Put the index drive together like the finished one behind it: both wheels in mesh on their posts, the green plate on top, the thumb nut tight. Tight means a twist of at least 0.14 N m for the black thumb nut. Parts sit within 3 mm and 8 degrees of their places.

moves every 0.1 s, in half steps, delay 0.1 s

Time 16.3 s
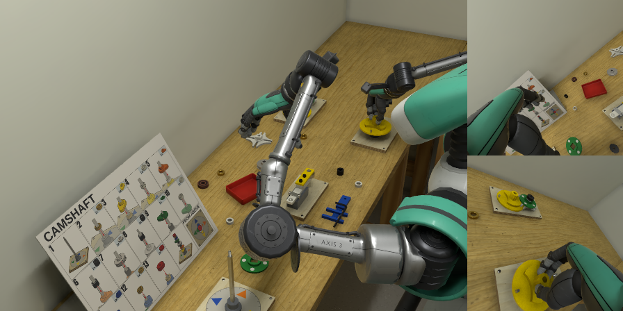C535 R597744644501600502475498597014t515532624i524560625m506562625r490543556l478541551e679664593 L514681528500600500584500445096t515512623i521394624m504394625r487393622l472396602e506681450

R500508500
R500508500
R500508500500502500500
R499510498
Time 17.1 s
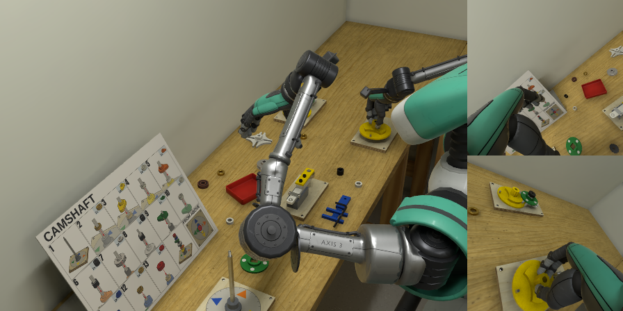C535 R597748644501600502476498597014t515532624i524560625m506562625r490543556l478541551e678666595 L514681528500600500584500445096t515512623i521394624m504394625r487393622l472396602e506681450

R500508500
R500506500
R500506500
R500506500
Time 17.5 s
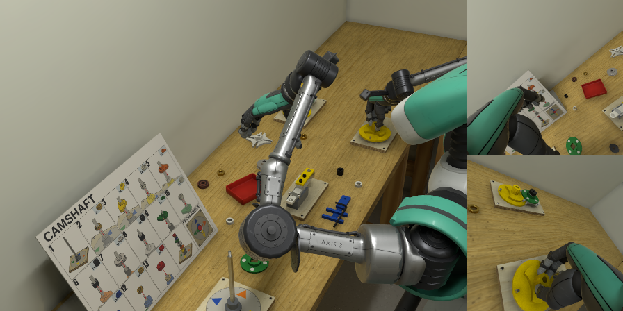C535 R597750644501600502476498597014t515532624i524560625m506562625r490543556l478541551e678667595 L514681528500600500584500445096t515512623i521394624m504394625r487393622l472396602e506681450

R499506498
R499506498
R499506498
R499504498
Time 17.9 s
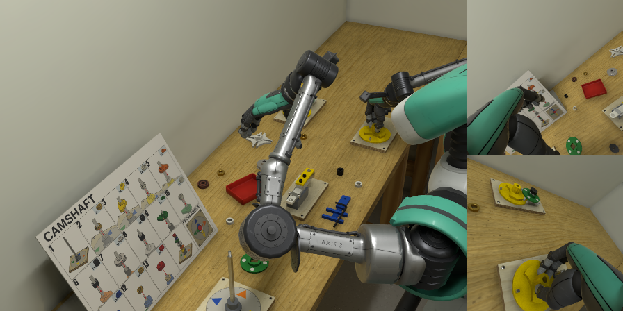C535 R597752644501600502476498597014t515532624i524560625m506562625r490543556l478541551e678668596 L514681528500600500584500445096t515512623i521394624m504394625r487393622l472396602e506681450

R499502498
Rt503522492i497488496m500488495
Rt503525490i497487495m500487494
Rt504528489i497485494m500485493
Rt504529488
Rt503522492i498488496m500488495
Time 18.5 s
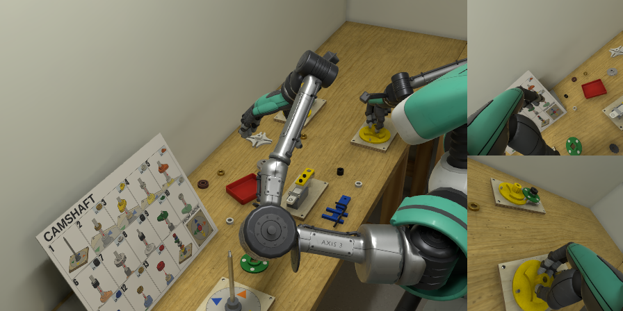C535 R597752644501600502476498597014t515532624i524560625m506562625r490543556l478541551e678668596 L514681528500600500584500445096t515512623i521394624m504394625r487393622l472396602e506681450

Rt501508498i499496499m500496499
Rt500499500i500501500m499500500
R499502498t500499500i500501500m499501500
Rt500498500i500502500m500502500
Rt500498500i500502500m500502500
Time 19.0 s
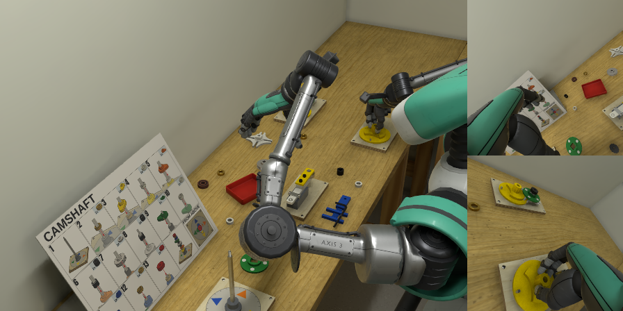C535 R597752644501600502476498597019t515530624i524563625m506565626r490543556l478541551e678668596 L514681528500600500584500445096t515512623i521394624m504394625r487393622l472396602e506681450

Rt500494500i500506500m500505500r500499501l500499501
Rt500490500i500511500m500511499r500497503l501498503
Rt500489500i500512500m500512499r500498506l501498505
Rm500507500l500499504
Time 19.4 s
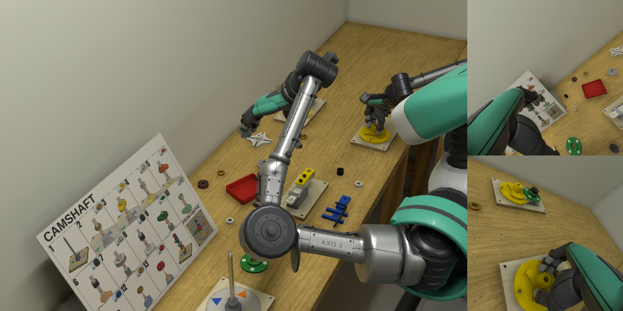C535 R597752644501600502476498597038t515521624i524573625m506575625r490540559l479539554e678668596 L514681528500600500584500445096t515512623i521394624m504394625r487393622l472396602e506681450

Rr500500503
Rr500500502l500500502
Rr500500502
Rr500500502
Rr500500502l500500502
Rr500500502
Rr500500502
Rl501500501
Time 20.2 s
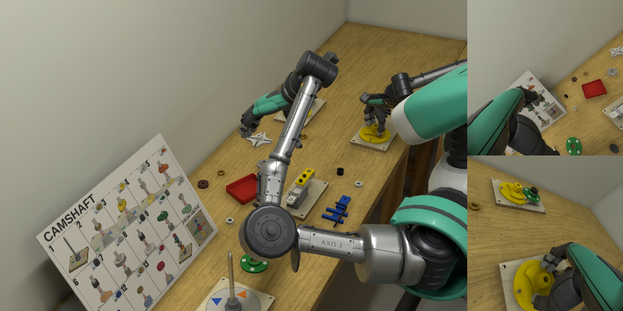C535 R597752644501600502476498597045t515517624i524577625m506577626r490540566l478539559e678668596 L514681528500600500584500445096t515512623i521394624m504394625r487393622l472396602e506681450

R500492500
R500480500
R500468500
R499458498500498500500
R489454500500492500500
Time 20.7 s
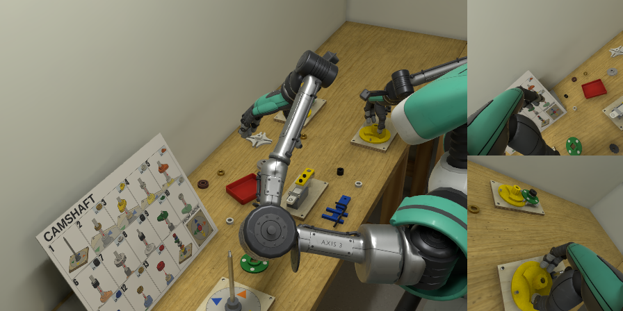C535 R597748644501600502476498597045t515517624i524577625m506577626r490540566l479539559e679666594 L514681528500600500584500445096t515512623i521394624m504394625r487393622l472396602e506681450

R468454500500484500500e496494500
R441460502500478500500
R418468505500476500500
R410478506500476500500e460560550
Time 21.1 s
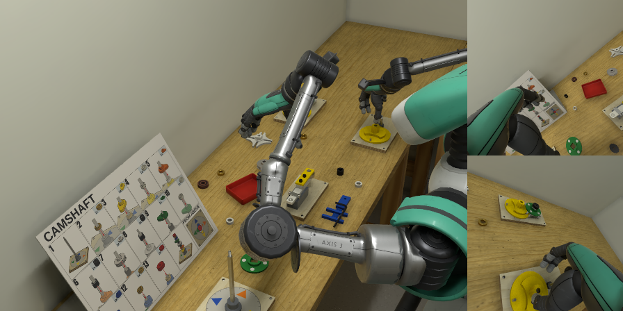C535 R589739644501600502465498594045t515517624i524577625m506577626r490540566l479539559e676669598 L514681527500600500584500445096t515512623i521394624m504394625r487393622l472396602e506681450

R414490506498476501500
R420498504498476501500e443504529
R419500502500476500500
R412498501501474502500
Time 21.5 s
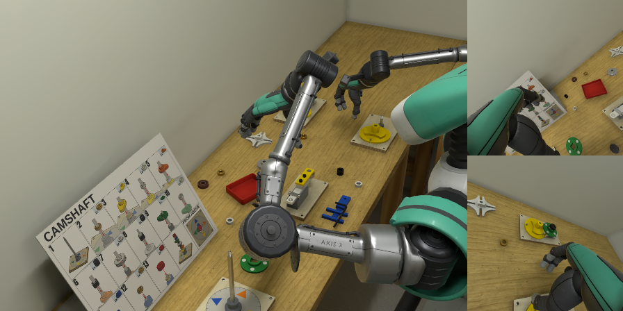C535 R572737645501600501450500586045t515517624i524577625m506577626r490540566l479539559e664671604 L514681528500600500584500445096t515512623i521394624m504394625r487393622l472396602e506681450

R412500501501474502500
R415502502499474503500
R416502499499474503500
R416504501501474502500
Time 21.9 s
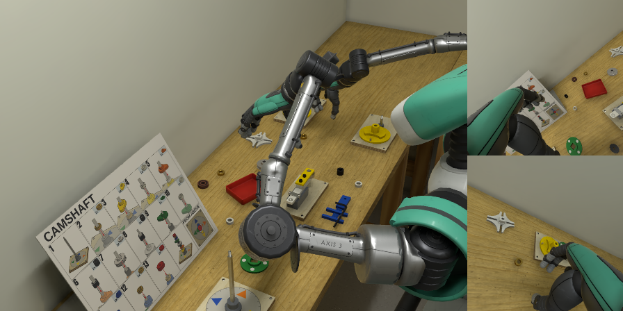C535 R555737645501600501435500576045t515517624i524577625m506577626r490540566l479539559e648665606 L514681528500600500584500445096t515512623i521394624m504394625r487393622l472396602e506681450

R417504503501474502500
R418504505501474502500
R416502506501474502500
R415504504501474502500
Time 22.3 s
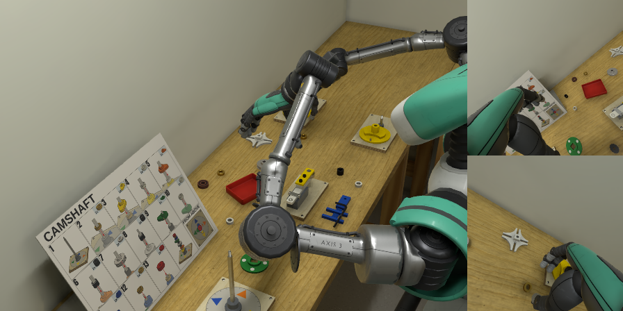C535 R538738646501600501422500563045t515517624i524577625m506577626r490540566l479539559e633666607 L514681528500600500584500445096t515512623i521394624m504394625r487393622l472396602e506681450

R417506503501474502500
R419512502501474502500
R419516502501474502500
R425522502501478502500
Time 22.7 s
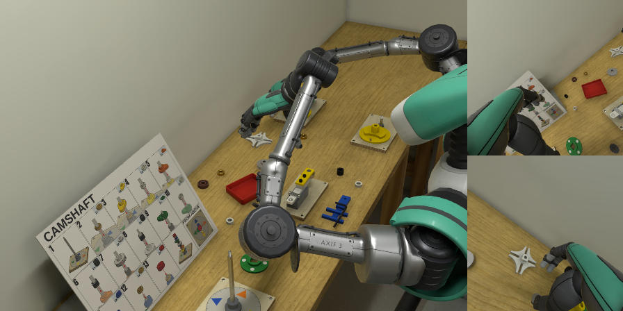C535 R522740647501600500412500548045t515517624i524577625m506577626r490540566l479539559e618674607 L514681528500600500584500445096t515512623i521394624m504394625r487393622l472396602e506681450

R438524501501482502500
R451522500501484502500
R463518500501488502500
R476512499
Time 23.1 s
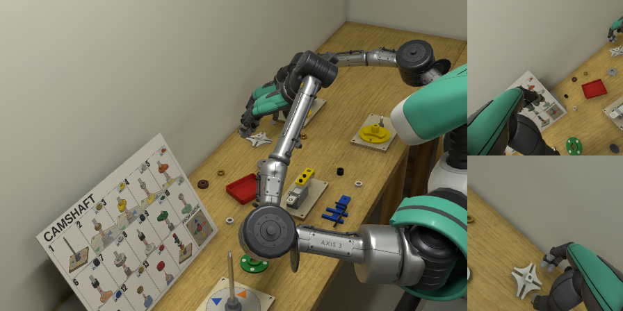C535 R510745647500600500407500536045t515517624i524577625m506577626r490540566l479539559e607682605 L514681528500600500584500445096t515512623i521394624m504394625r487393622l472396602e506681450

R489506500500498500500
hold
hold
hold
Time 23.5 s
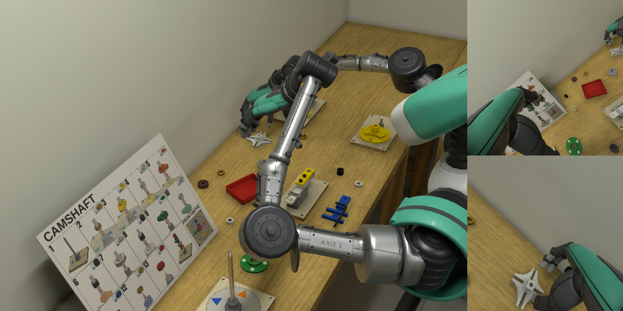C535 R508746647500600500406500535045t515517624i524577625m506577626r490540566l479539559e605684604 L514681528500600500584500445096t515512623i521394624m504394625r487393622l472396602e506681450

R500498500
hold
hold
R499496498
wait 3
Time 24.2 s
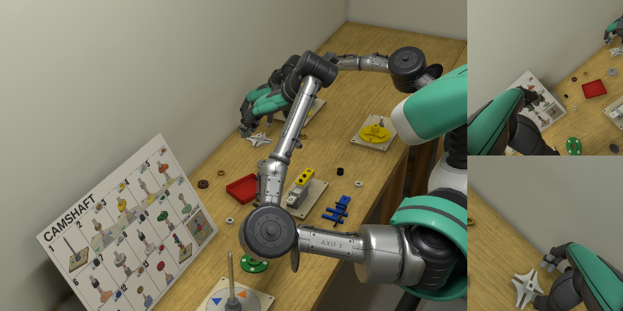C535 R508746647500600500406500535045t515517624i524577625m506577626r490540566l479539559e605683604 L514681528500600500584500445096t515512623i521394624m504394625r487393622l472396602e506681450

hold
Rt500497501i499504501m500496498
Rt500488502i497514502m499480487
Rt500479500i495523500m499472471
Rt500476498i494523498m500473458
Rt500482497i494515496m501487464
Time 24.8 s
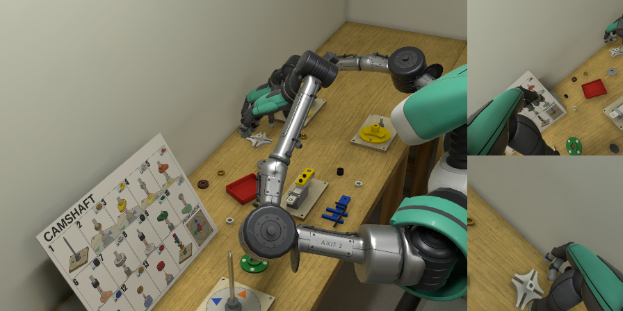C535 R508746647500600500406500535061t515497625i519599626m505548596r490540566l479539559e605683604 L514681528500600500584500445096t515512623i521394624m504394625r487393622l472396602e506681450

Ri498506498m501496480
Ri498502499m501500492
hold
R501502502 L500500500
R501514502e505518507 L498512501e496512501
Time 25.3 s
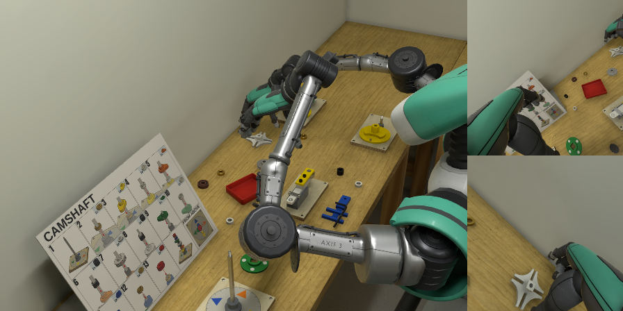C535 R508746647500600500406500535071t515488623i515603624m506544575r490540566l479539559e605683604 L514681528500600500584500445096t515512623i521394624m504394625r487393622l472396602e506681450

R500532500e506534515 L496530501499500498500e493526503
R500546500e508544520 L496544501e488538503
R499534503e509536518 L499536503e488532503
Re510520513 L504518499501500502500e494518502
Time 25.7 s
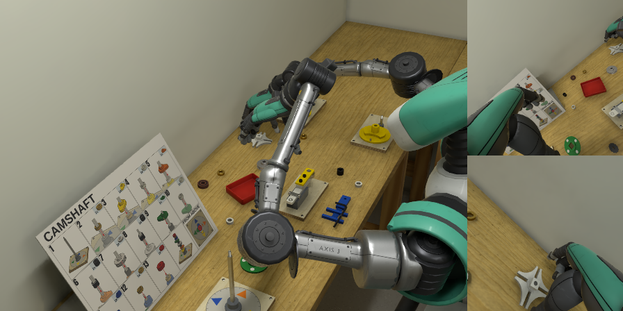C535 R508753647500600500406500535071t515487623i515603624m506544574r490540566l479539559e607691607 L513687528501600499584499445096t515512623i521394624m504394625r487393622l472396602e504688450

R502490499 L507498495
hold
L504494499
hold
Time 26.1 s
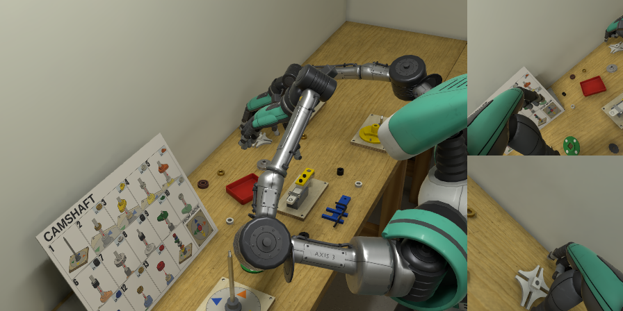C535 R508752647500600500406500535071t515487623i515603624m506544574r490540566l479539559e607691608 L514688527500600500584500445096t515512623i521394624m504394625r487393622l472396602e504688450

R500504500
Rt500503501i500497501
R502502499t500508502i500492501
R500504500t500511502i500488501
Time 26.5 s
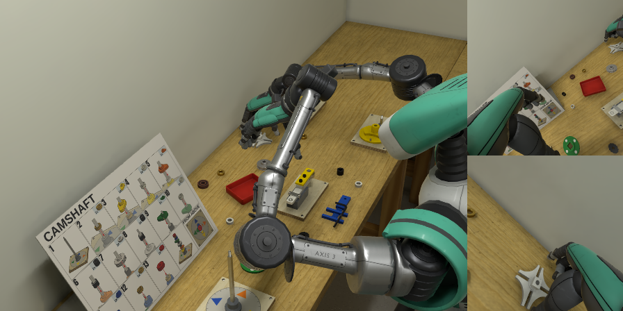C535 R508753647500600500406500535069t515489623i515602625m506544574r490540566l479539559e607691608 L514688528500600500584500445096t515512623i521394624m504394625r487393622l472396602e504688451

R500508500t500511501i500491500
R500512500t500510500
R501516502t500509499i500494499
R499518503t500509499i500491499
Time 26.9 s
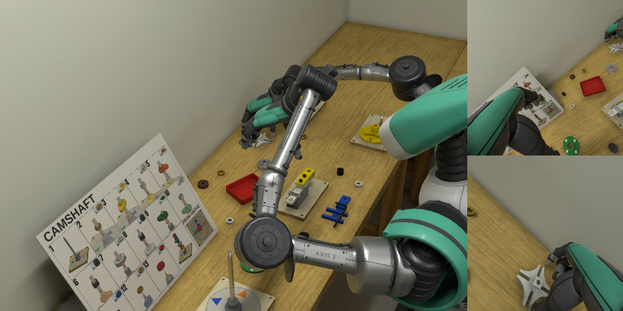C535 R508755647500600500406500535049t515503625i515590626m506544574r490540566l479539559e607692608 L514688528500600500584500445096t515512623i521394624m504394625r487393622l472396602e504688451

R498516501t500510500i500490500
R498512501t500511500i500488500
R500510500t500511500i500489500
R500506500t500509500i500495500
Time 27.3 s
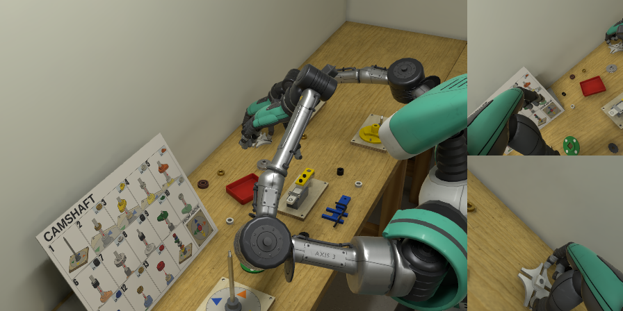C535 R507758648500600500406500535030t515515625i515576626m506544574r490540566l479539559e606694608 L514688528500600500584500445096t515512623i521394624m504394625r487393622l472396602e504688451

Rt500499500i500497500
Rt501510498i501486497m500500498r500500498l500500499
Rt502522494i503475493m500500497r500500497l500500497
Rt503530491i504472490m500500497
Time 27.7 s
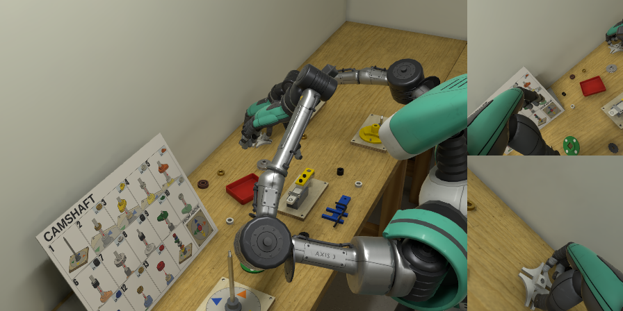C535 R507758648500600500406500535015t515524624i516565624m506544573r490540565l479539559e606694608 L514688528500600500584500445096t515512623i521394624m504394625r487393622l472396602e504688451

Rt499494502i498512503m500500502r500500502l500500501
Rt499490502i497516503m500500502r500500502l500500502
Rt499488503i497517503
Rt499490501i499506500m500500501r500500501l500500501
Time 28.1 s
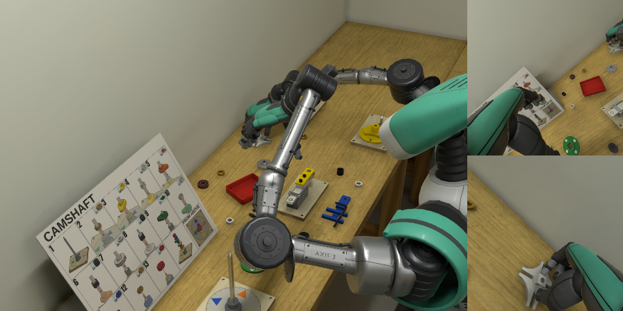C535 R507758648500600500406500535018t515524624i515570625m506544574r490540565l479539559e606694608 L514688528500600500584500445096t515512623i521394624m504394625r487393622l472396602e504688451

Rt500498500i500501500
Rt500502500
Ri500498500
Rt500503500
R498500501t501503499i500498500
R496500501
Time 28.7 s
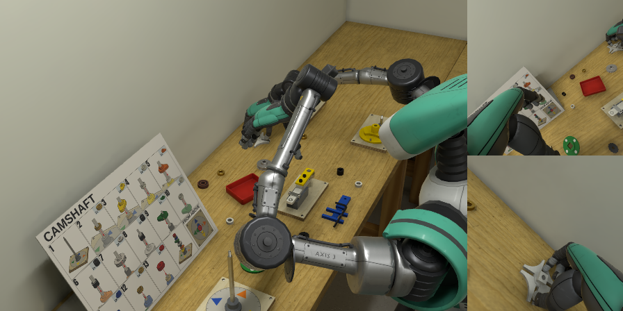C535 R508758648500600500406500535022t515521625i515572625m506544574r490540566l479539559e606694608 L514688528500600500584500445096t515512623i521394624m504394625r487393622l472396602e504688451

R494498502
R494498502500498500500t500499500
hold
R498498501
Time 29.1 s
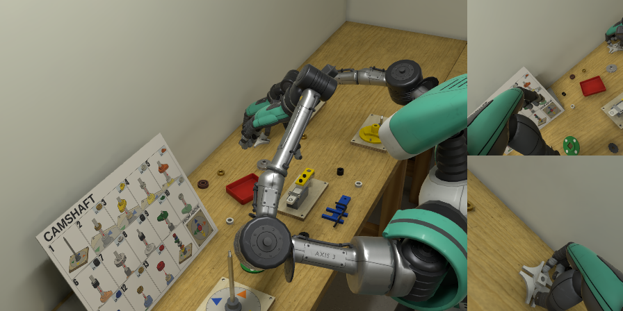C535 R506758648500600500406500534020t515523624i515572626m506544574r490540566l479539559e605695607 L514688528500600500584500445096t515512623i521394624m504394625r487393622l472396602e504688451

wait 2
Ri500498500
Rt500504500i500494500
hold
Rt500504500i500494500
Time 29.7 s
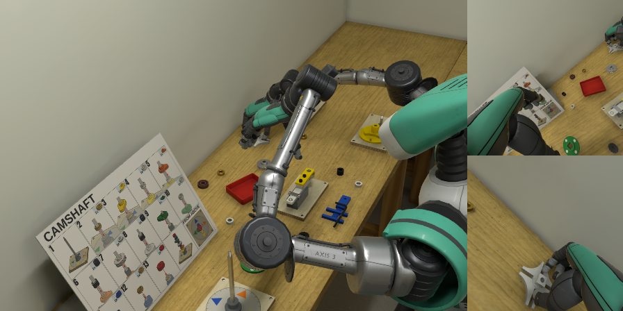C535 R506758648500600500406500534017t515524624i515568626m506544574r490540566l479539559e605695607 L514688528500600500584500445096t515512623i521394624m504394625r487393622l472396602e504688451

Rt500503500i501494500
Rt500503500i501494500
Rt500503500i501494500
Rt499504500i500494500
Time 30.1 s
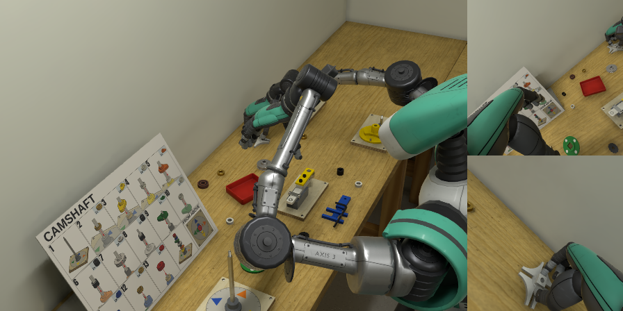C535 R506758648500600500406500534009t515528624i516561626m506544574r490540566l479539559e605695607 L514688528500600500584500445096t515512623i521394624m504394625r487393622l472396602e504688451

Ri500494500
Rt500504499i500494498
Rt501512496i502487494m500500497r500500498l500500498
Rt503521493i504480491r500500497
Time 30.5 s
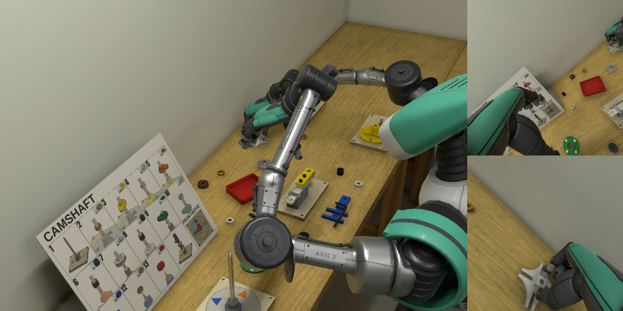C535 R506758648500600500406500534007t515529624i516558626m506544574r490540566l479539559e605695607 L514688528500600500584500445096t515512623i521394624m504394625r487393622l472396602e504688451

Rt503522493m500500497l501500497
Ri503480492m500500497r500500497
Rm500500497r500500497l501501497
Rm500500497r500500497
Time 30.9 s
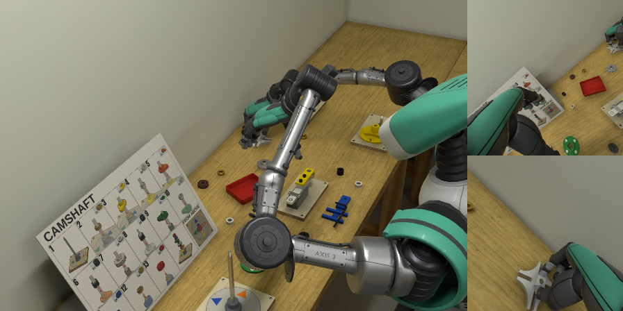C535 R506758648500600500406500534005t514530624i517557625m506544570r490540562l479539556e605695607 L514688528500600500584500445096t515512623i521394624m504394625r487393622l472396602e504688451

R500496500m500500497r500500497l500500498
R500486500m500500497r500500497l500500498
R500474500
R498462501m500500497r500501498l500501498
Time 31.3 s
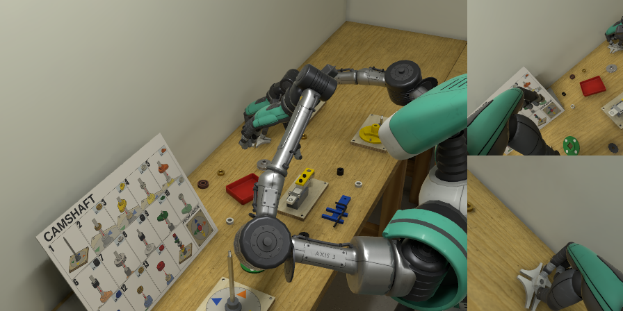C535 R506757648500600500406500534006t515530624i516557625m507544566r491540559l479540553e605694607 L514688528500600500584500445096t515512623i521394624m504394625r487393622l472396602e504688451

R504454500500504500500
R522446502500510500500
R540440503500514500500t504522493m500501498r499501499l500501499
R558444505500516500500
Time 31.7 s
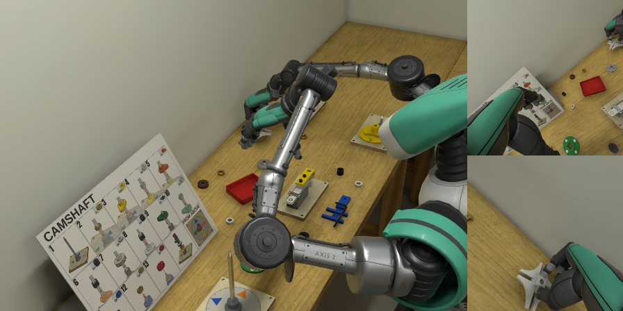C535 R509747649500600500408500538006t515530624i516557625m507544564r491541557l479541552e610688608 L513688528500600500584500445096t515512623i521394624m504394625r487393622l472396602e504688451

R564458504500518500500
R567478506500520500500r500501499
R565492506499520498500
R565496506499522498500
